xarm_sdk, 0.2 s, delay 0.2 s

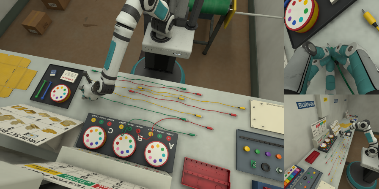R 558 -334 38, -2 -71 -70, 3 70 -71, 11, tips 0 -11 143, 10 -3 142, 11 9 144, -11 10 144, -9 -3 142. Base. Camera 808 116 819, -37 -15 -92, -24 97 -6
arm.set_servo_cartesian([557.7, -334.0, 37.8, -134.7, 0.2, 177.9])
arm.set_gripper_position(59)
arm.move_thumb(0.0, -11.2, 143.2)
arm.move_index(9.6, -3.4, 142.0)
arm.move_middle(11.1, 9.2, 144.1)
arm.move_ring(-11.2, 9.8, 144.1)
arm.move_little(-8.7, -2.6, 142.3)
base.move(0.0, 0.0, 0.0)

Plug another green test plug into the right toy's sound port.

arm.set_servo_cartesian([558.7, -334.1, 49.2, -134.7, 0.1, 177.9])
arm.set_gripper_position(0)
arm.move_thumb(0.0, -7.8, 141.2)
arm.move_index(3.9, -0.9, 139.9)
arm.move_middle(2.1, 3.3, 139.3)
arm.move_ring(-2.2, 3.2, 139.3)
arm.move_little(-3.4, -1.0, 138.9)
base.move(0.1, 0.1, 0.0)
